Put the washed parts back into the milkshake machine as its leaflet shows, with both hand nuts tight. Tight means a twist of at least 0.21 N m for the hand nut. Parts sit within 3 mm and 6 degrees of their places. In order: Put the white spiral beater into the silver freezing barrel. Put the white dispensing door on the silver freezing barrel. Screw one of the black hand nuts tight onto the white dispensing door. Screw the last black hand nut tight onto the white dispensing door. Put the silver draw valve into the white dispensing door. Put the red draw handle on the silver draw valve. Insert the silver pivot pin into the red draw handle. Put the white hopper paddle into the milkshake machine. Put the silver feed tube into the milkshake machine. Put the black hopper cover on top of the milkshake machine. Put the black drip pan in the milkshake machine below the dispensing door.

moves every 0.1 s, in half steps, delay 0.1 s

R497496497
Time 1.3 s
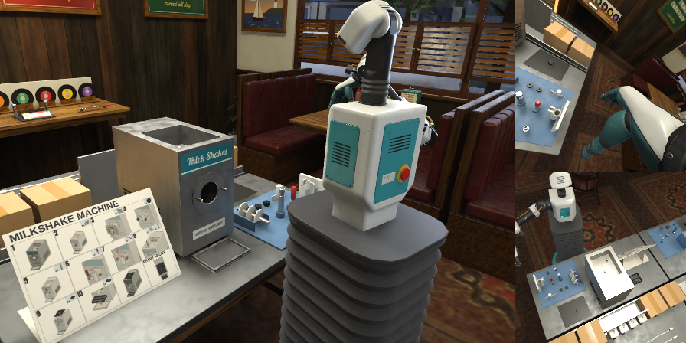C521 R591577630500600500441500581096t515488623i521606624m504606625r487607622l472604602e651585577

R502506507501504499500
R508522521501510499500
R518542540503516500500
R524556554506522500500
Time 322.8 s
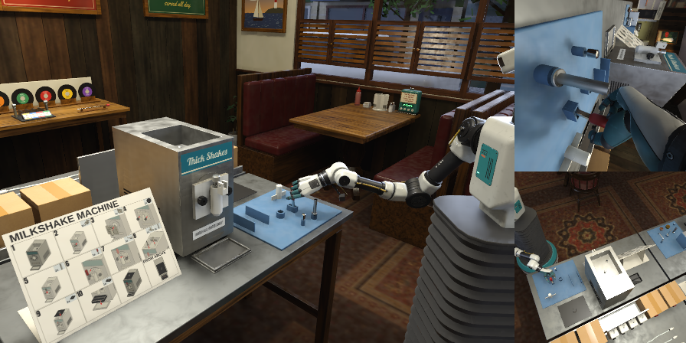C521 R547670619440557556432500426029t515516624i515577626m507543574r490540566l479539559e667651592

hold
Rt500506500i500494500
hold
Ri500494500
Rt500504500i500494500
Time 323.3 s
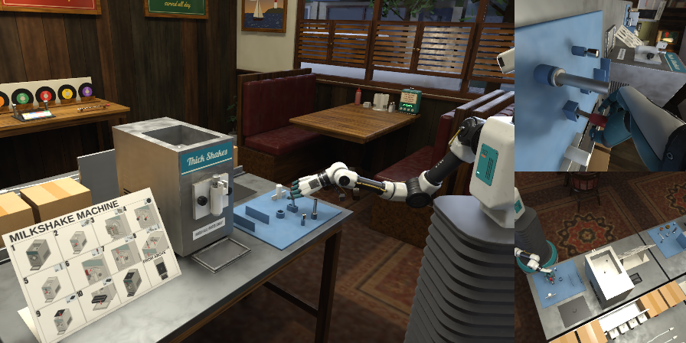C521 R547670619440557556432500426021t515521624i515572626m507543574r490540566l479539559e667651592

Rt500504500i500494500
Rt500504500i500494500
Rt500504500i500494500
Rt500504500i500494500
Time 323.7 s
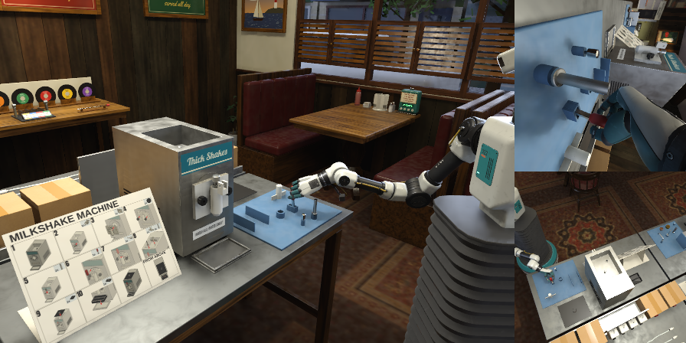C521 R547670619440557556432500426013t515526624i515564626m507543574r490540566l479539559e667651592

Rt500505500i501493500
Rt500505500i501493500
Rt500505499i501493498
Rt502516495i503483493m500500498r500501498l500500498
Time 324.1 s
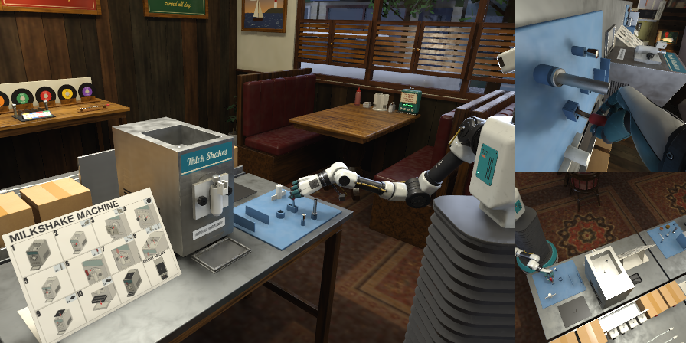C521 R547670619440557556432500426009t515528625i516560627m507543574r490540566l479539559e667651592

Rt503526490i505475488m500500497r500500497
Rt503529489i505473487m500500497r500500497l501500497
Rt502529488i505473487m500500497r500500497
Rm500500497r500500497l501500498
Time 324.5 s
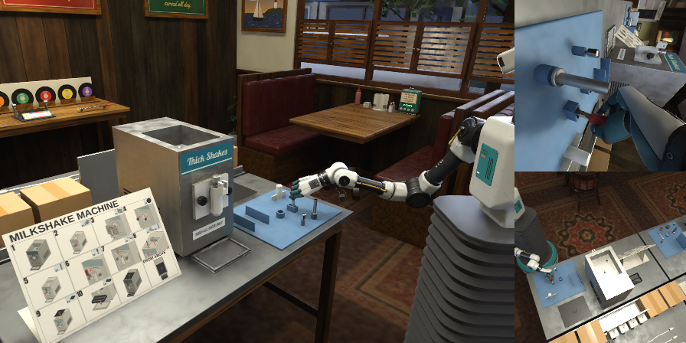C521 R547670619440557556432500426006t516530624i516559625m507543570r490540563l479539556e667651592

Rt502528489m500500497r500500497l500500498
Rm500500497r500500497l500500498
hold
Ri504472487m500500497r500501497l500501498
hold
R501486498
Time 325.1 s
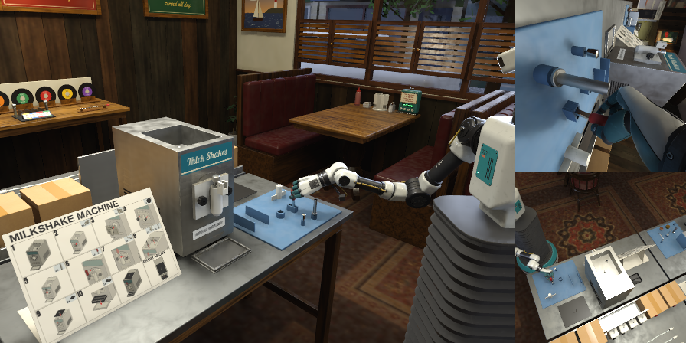C521 R547670619440557556432500426006t516530624i517559626m507544565r490541558l479540553e667651592

R501468498t503528490m500501498r499501499l500501499
R501450498
R503442497500502500500
R499436492500504503500m500501499r500501499l500501499
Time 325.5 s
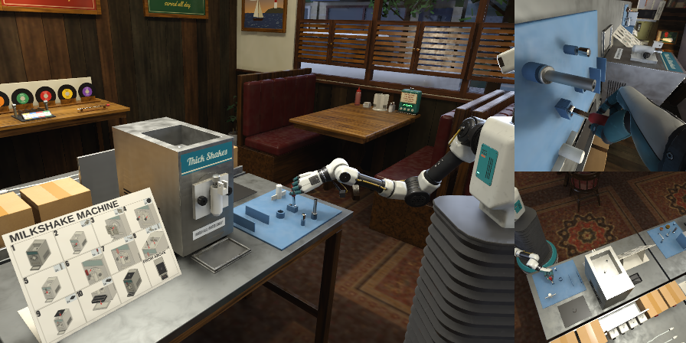C521 R547663619440557556432500427006t516530624i517559626m507545563r490541557l478541552e666650593

R495430488500504506500
R493422481501506508500
R494406476502510513500t502520493i503479491r500501499
R493396468503516518500t501512496i501486495
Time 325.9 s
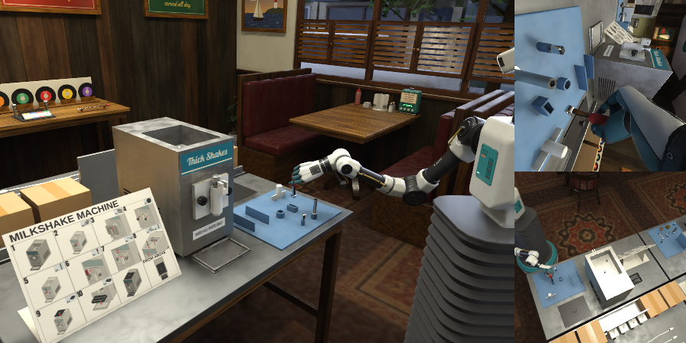C521 R545648616439554559429497430007t516530624i518559626m507545563r490542556l478542551e663649592

R492394464503518521500
R486406461502520523500t503514496i499484494
R479418463500522524500t503513497i501487496
R478436468500522524500t502514496i502485495
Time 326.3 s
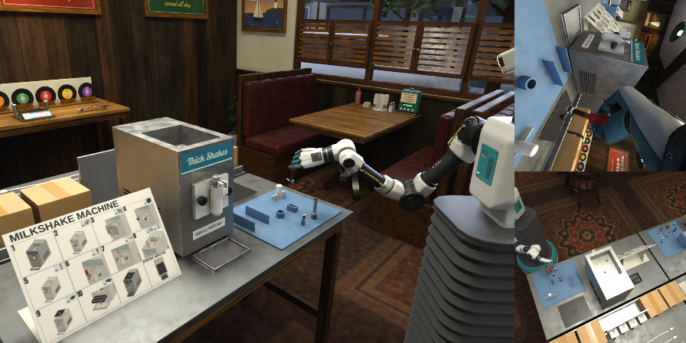C521 R542630610440544567422486440007t516529624i516559626m507545562r490543556l478542551e656650580

R484456473502518523500t502515496
R492474482501510517500
R498488490501504508500t501513496i502487495
R500494497
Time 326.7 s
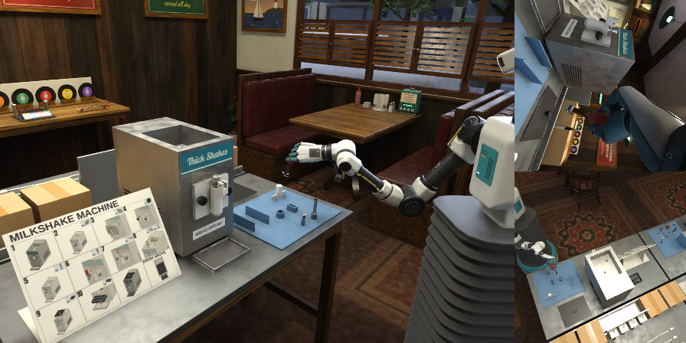C521 R540624606442538572419477446007t517530624i516559626m507545562r490543556l478542551e653651572

hold
Ri502487496
B500500501
B502502509
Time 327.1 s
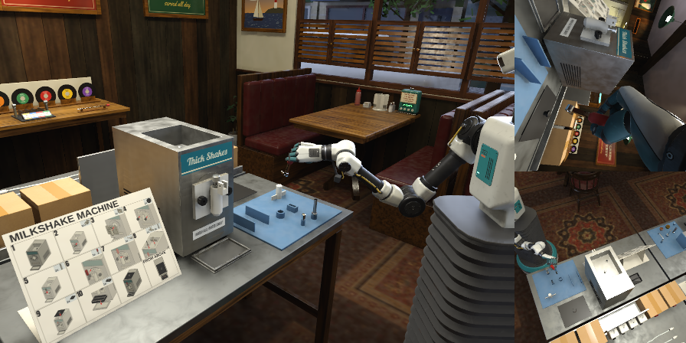C521 R540624606442538572419477446007t517530624i516559626m507545562r490543556l478542551e652651572

B506506525
B511510543
B514514556
B517516565
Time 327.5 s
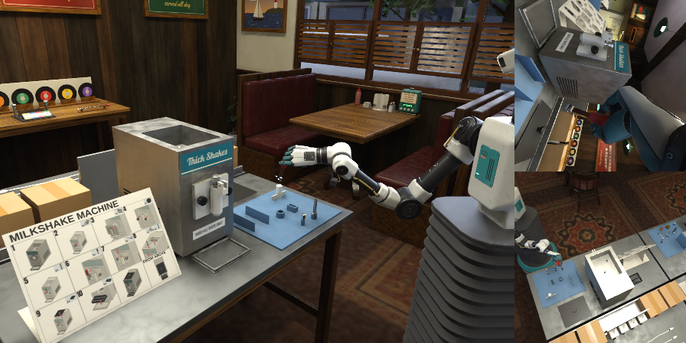C521 R527624585434538565425477438006t517530624i516559626m507545562r490543556l478542551e642651562

B518517569
Rt499512497 B516516566
B514514557
B511510544
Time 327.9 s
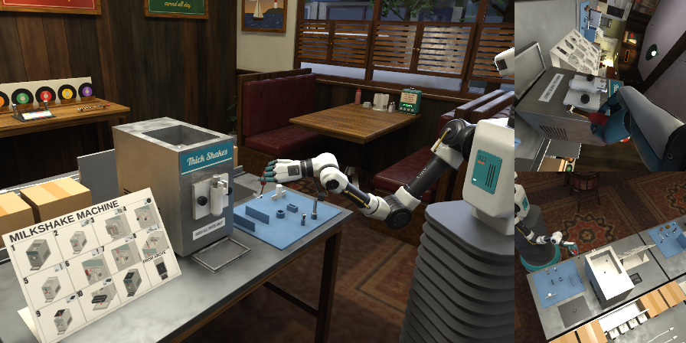C521 R509624545423538552438477425006t516530624i516559626m507545562r490543556l478542551e627651545

B507506527
hold
hold
hold
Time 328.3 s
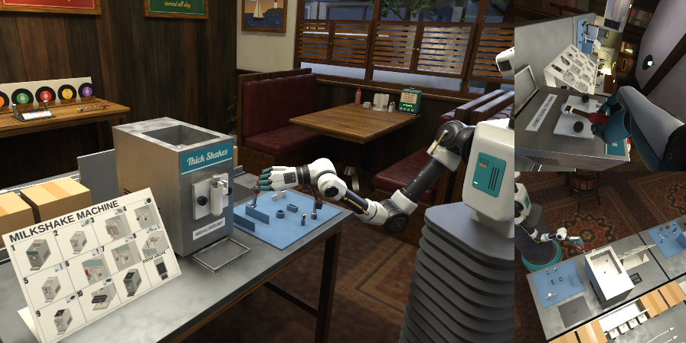C521 R506624535421538548442477422006t516530624i516559626m507545562r490543555l478542551e624651541

hold
hold
hold
hold
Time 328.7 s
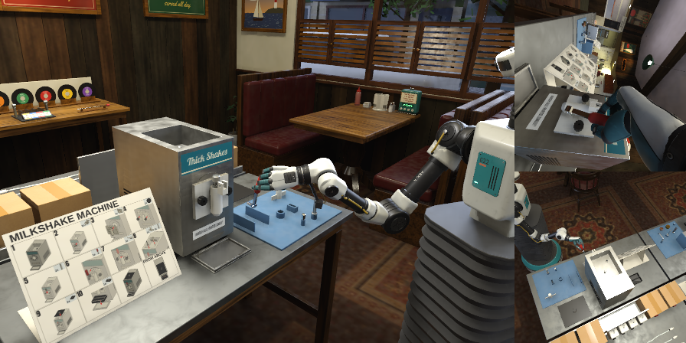C521 R506624535421538548442477422006t516530624i516559626m507545562r490543555l478542551e624651540

hold
R502472492499502503500
R498444485498506508500
R487414477496510514500t501514496i502485494
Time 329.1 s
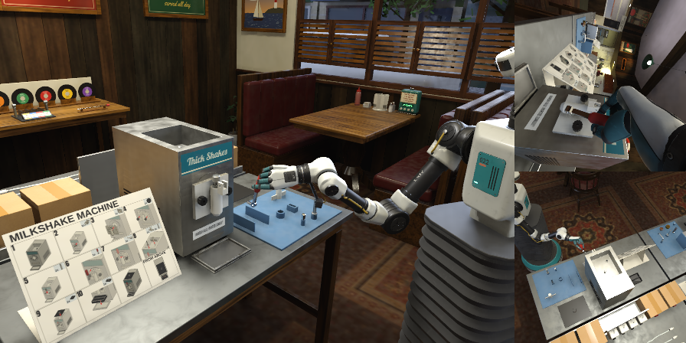C521 R506619534421536549441475423006t516530624i516559626m507545562r490543555l478542551e622650538

R474402478495512515500t501512497i502487495
R455396482495512519500
R442406492496512521500
R433430504496510521500t501514496i502486495
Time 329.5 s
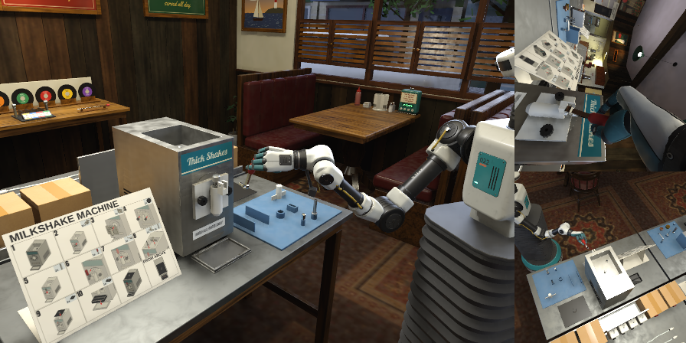C521 R498601531421529554438466429007t516530624i516558625m507545562r490543555l478542551e612641529

R434454513497508518500t502517495i503484494
R454490512t502520493i503481492
R478516506t502523492i504479491
R497518502t501516493
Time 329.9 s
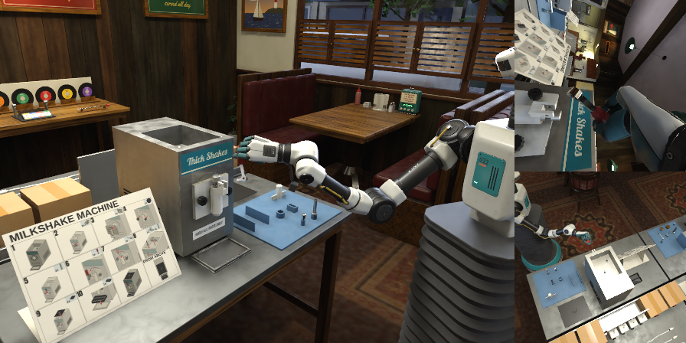C521 R488598533421524557438460432000t517539622i517549622m507545562r490543555l478542551e607636530

R502506499501500502500t500510497i501492497
Rt501511496i502491496
R503498498t501512496i502490496
Rt501513496i502489496
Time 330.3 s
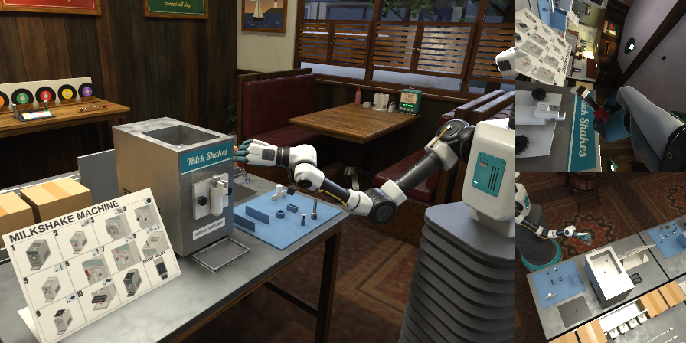C521 R488599533421524557439460432000t516539622i518549623m507546562r490543555l478542551e607636530

hold
Ri501488495
Rt502514495i502487494
hold
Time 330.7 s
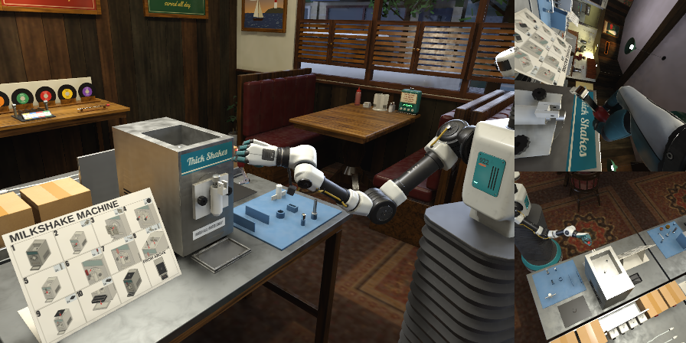C521 R488599533421524557439460432000t516539623i517550623m507546562r490543555l478542551e607636531

R507494501501504502500
R512492505505510504500t501511496i500490496
R517490506511514507500t500507498i498493498
R524486509515518510500t501507498
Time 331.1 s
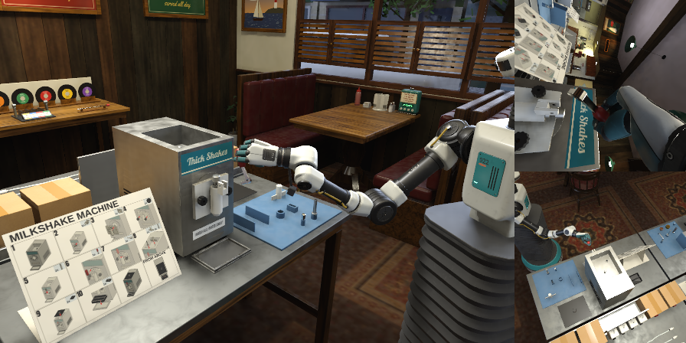C521 R489598534424520562436460434000t517539623i519550624m507545562r490543555l478542551e608637530

R527484510515522510500i500492497
R526484508515522510500t502510497i502490496
R525488507515522510500t501509497i501492497
R525488507516522512500
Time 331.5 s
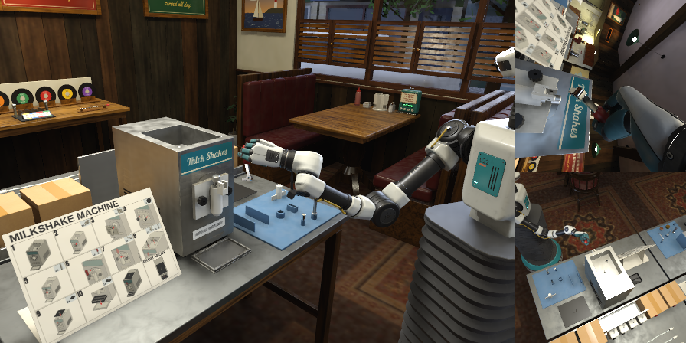C521 R494596537433508573430462440000t517538623i518550624m507545562r490543555l478542551e610639529

R525488507516522512500
R524488509516522512500
R522488510515520510500
R521488509515518510500
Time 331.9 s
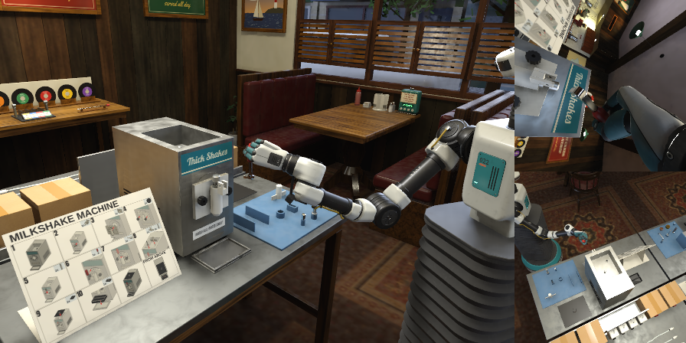C521 R498594539444496583424463447000t517538623i517550624m507545562r490543555l478542551e611640530

R516490504511512507500
hold
hold
hold
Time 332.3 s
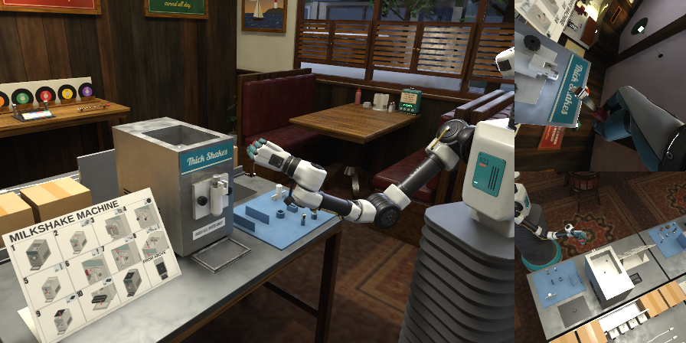C521 R500593540449490585423463449000t517538623i517550624m507545562r490543555l478542551e612641531

hold
B506499501
B516497503
B528494505
B535493507
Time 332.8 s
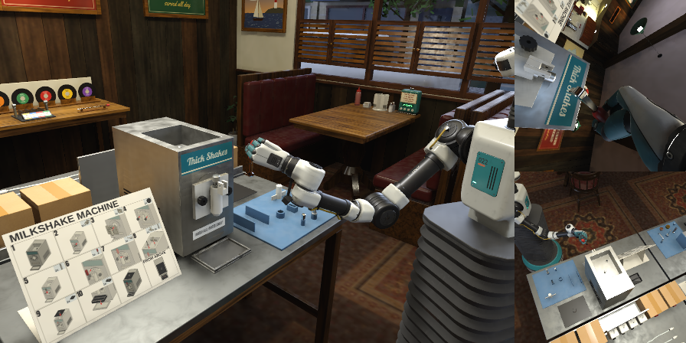C521 R496592538448490585423462448000t517538623i517550624m507545562r490543555l478542551e605641530

B539492507
B536493507
B531494505
B521496504
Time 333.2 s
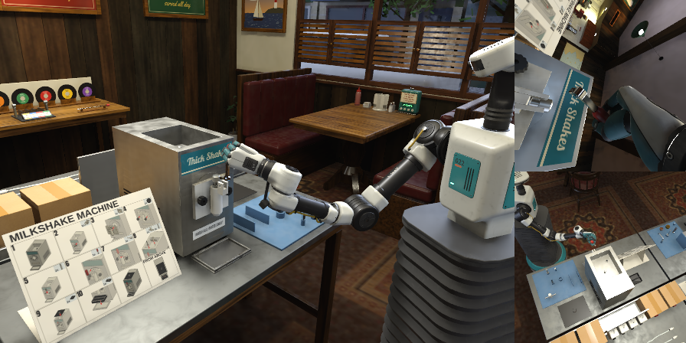C521 R477594532446490584424463447000t517538623i517550624m507545562r490543555l478542551e590641526

hold
hold
hold
R507492505505506504500 B500500500
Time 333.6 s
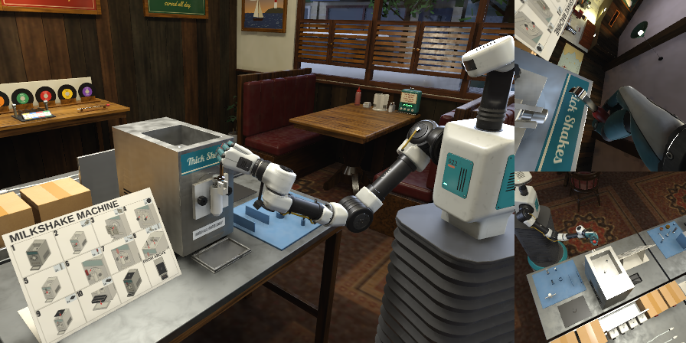C521 R477592531446490584424462447000t517538623i517550624m507545562r490543555l478542551e588641525

R503496510511512508500
R505496513516516512500
R512492514517518516500
R521490514516518517500
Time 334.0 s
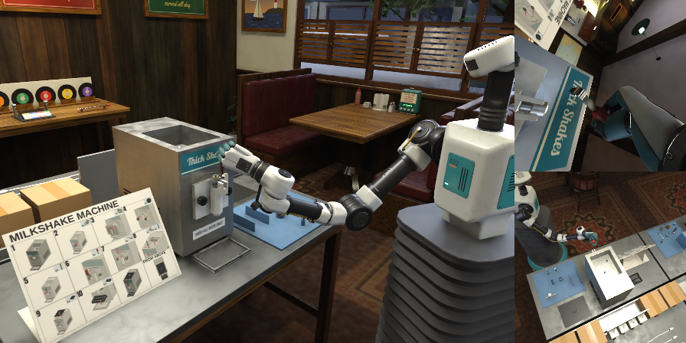C521 R478592534455479587422461451000t517538623i517550624m507545562r490543555l478542551e587641528

R524490515516518517500
R521492514516518517500
R516492514517516516500
R513494511514512513500
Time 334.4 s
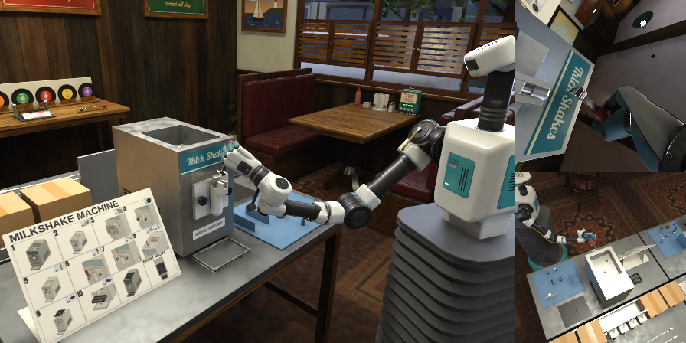C521 R482590537469466589421457456000t517538623i517550624m507545562r490543555l478542551e587641531

R512494510510510510500
Rt502509497
hold
hold
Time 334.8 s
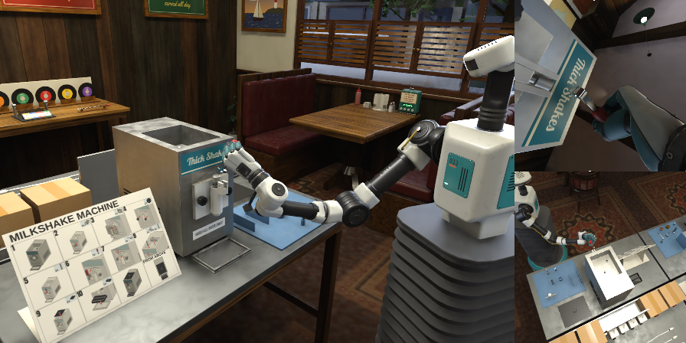C521 R483590538474460588421456457000t517538623i517550624m507545562r490543555l478542551e586641533

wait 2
R504502500500502500500
R505510502500504500500
R505516502497506499500
R504518503
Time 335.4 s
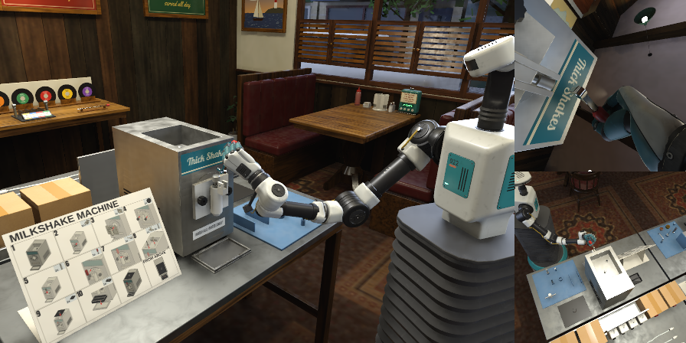C521 R484591539476461589421456458000t517538623i517550624m507545562r490543555l478542551e587641533

R504516503497504499500
R504514503500504500500
R505508502500504500500
hold
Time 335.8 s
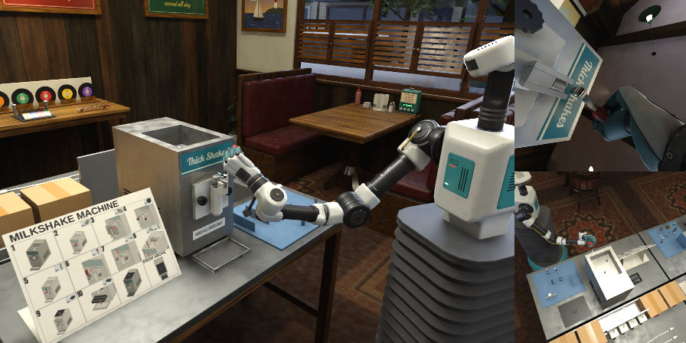C521 R484595539478462590419456461000t517538623i517550624m507545562r490543555l478542551e587641532

R504496498
hold
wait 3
R504498498499498498500
R504502498500498496500
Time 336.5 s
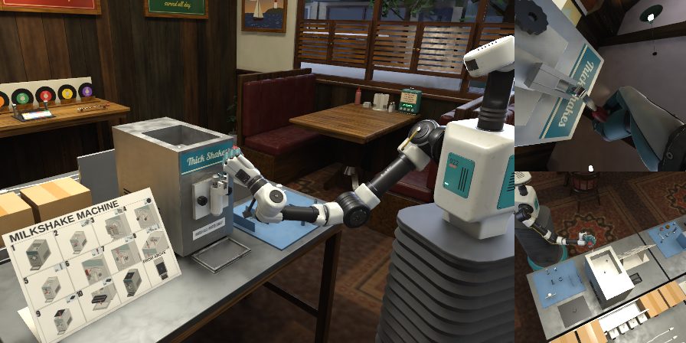C521 R484595539478462590419456462000t517538623i517550624m507545562r490543555l478542551e587641532

R504504498500498496500
R504504498
R504502500
R505500502
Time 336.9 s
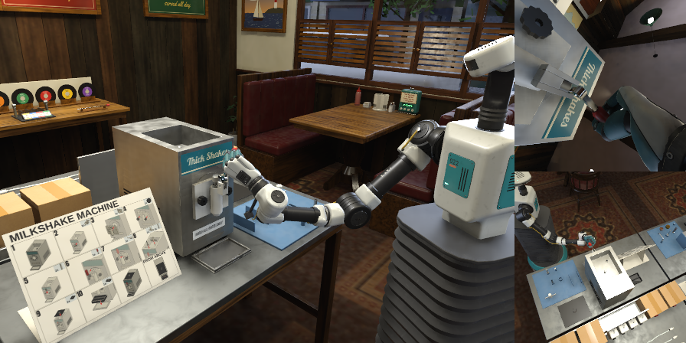C521 R484597539476463590418458461000t517538623i517550624m507545562r490543555l478542551e588642532

R502496499504500495500
R498494496510500490500
R496494493514500488500
R495494491512500489500
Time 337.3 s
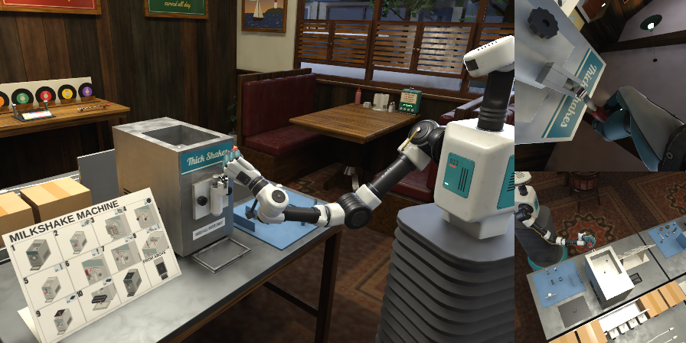C521 R483597539474459588416464459000t517538623i517550624m507545562r490543555l478542551e588642533

R496494488512500489500
R496494488512500489500
R497494490512500489500
R495494491510500490500
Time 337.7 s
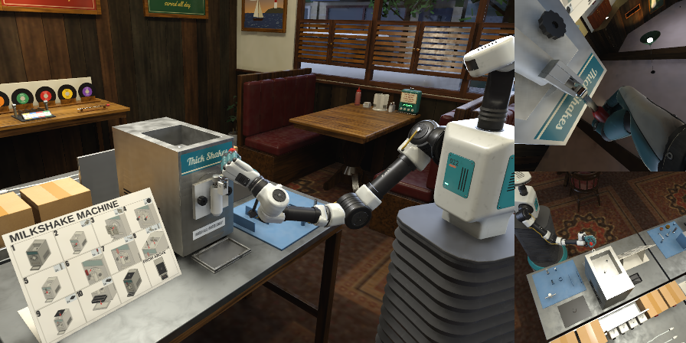C521 R482596537471454584414474456000t517538623i517551624m507545562r490543555l478542551e589643533

R494496492510500490500
R494498492510500490500
R495498491510500490500
R498498492511500492500
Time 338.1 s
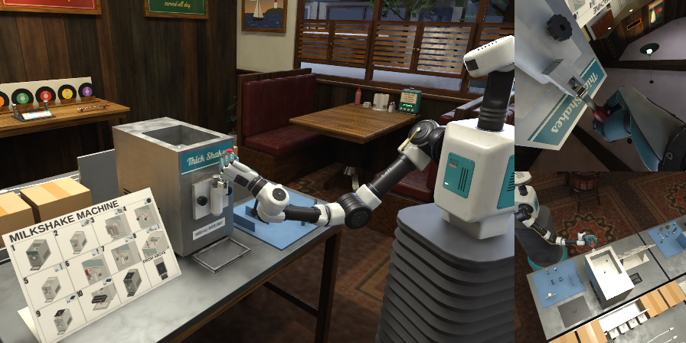C521 R480596535468450581412483455000t517538623i517550624m507545562r490543555l478542551e588643533

R498500492510500493500
R499504494506500494500
R498506496502498495500
R500506500497498495500
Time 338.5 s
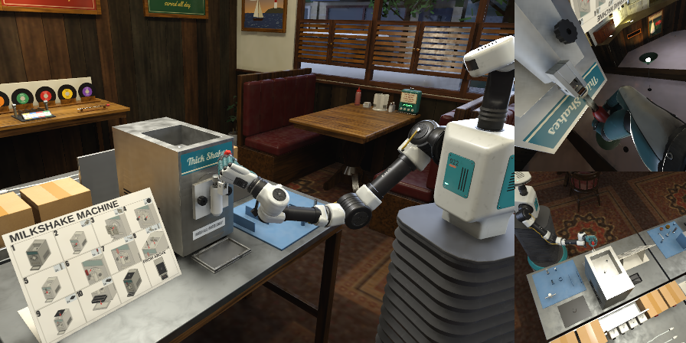C521 R479598534466448578412489454000t517538623i517551624m507545562r490543555l478542551e589643533

R499504503495500496500
R500502500
hold
hold
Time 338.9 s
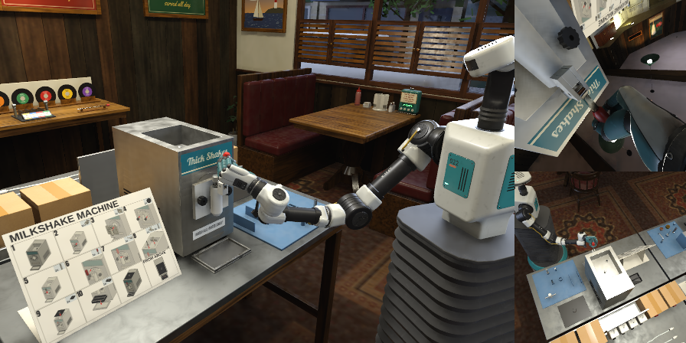C521 R478599535465450579412490454000t517538623i517550624m507545562r490543555l478542551e589643533

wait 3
R502496499
R499498498499500498500
R497500499
R499502498498500496500
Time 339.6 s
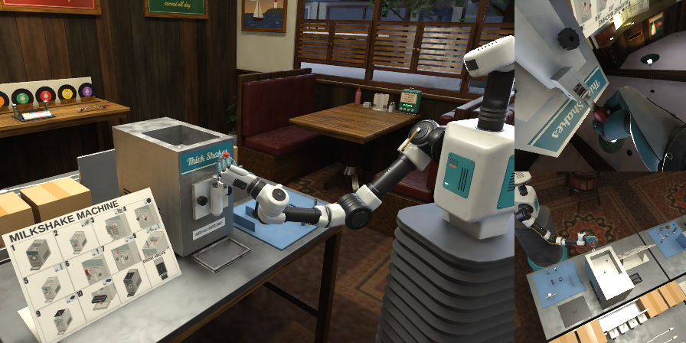C521 R478599535464451579412490454000t517538623i517550624m507545562r490543555l478542551e588643533

R500502500
R499500503499500498500
R498498505499500498500
R497496504
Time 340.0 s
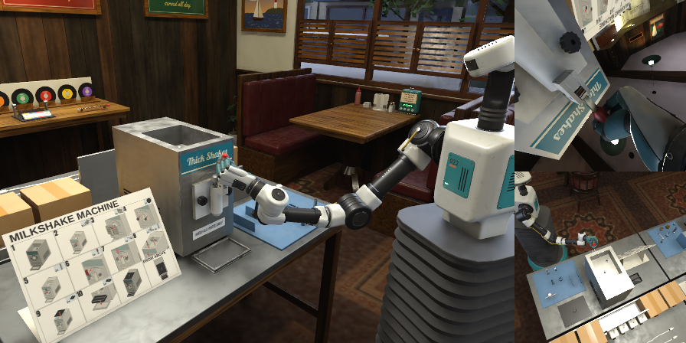C521 R477600535464452580411491454000t517538623i517550624m507545562r490543555l478542551e588642533

R497496504
R497496504
R497494504
R497496504497500499500
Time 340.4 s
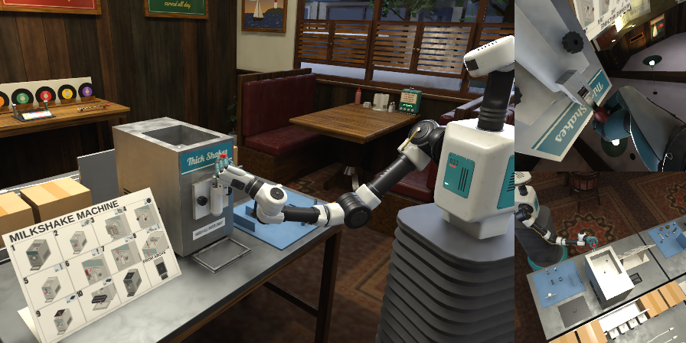C521 R476601536463452580411492454000t517538623i517550624m507545562r490543555l478542551e588642533

hold
R500496500499500498500
hold
Rt501511496i502489495
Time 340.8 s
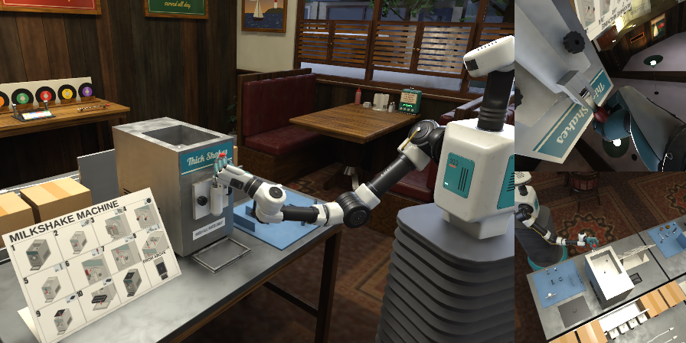C521 R475601537463453580411492454000t517538623i517550624m507545562r490543555l478542551e587641533

Rt501509497i502491496
Rt501510497
Rt502513496i502489496
Rt502516494i502487494
Rt502515494i502486493
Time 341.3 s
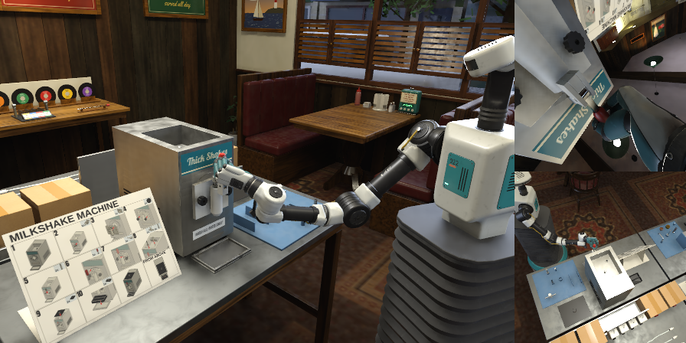C521 R475601537463453580411492454000t517538623i518550624m507545562r490543555l478542551e587641533

Ri502485493
R504496500499502503500
R505494502501502506500t502515494i503487494
hold
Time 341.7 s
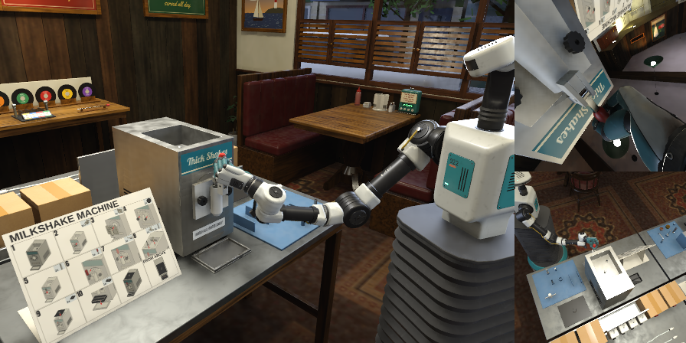C521 R475601537464453581411491455000t517538623i517549624m507546562r490543555l478542551e587641533

R503494501503500505500
hold
R500494500
R500494500
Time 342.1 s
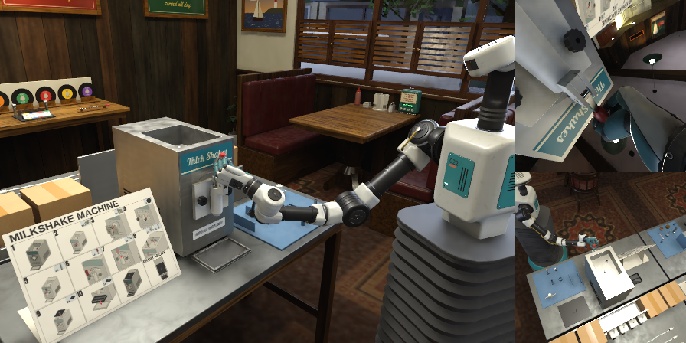C521 R475600537465451580411490455000t517538623i517549624m507546562r490543555l478542551e587641534

R498494501
Rt502518493i503484493
Rt502521491i503482491
Rt503523490i504479489
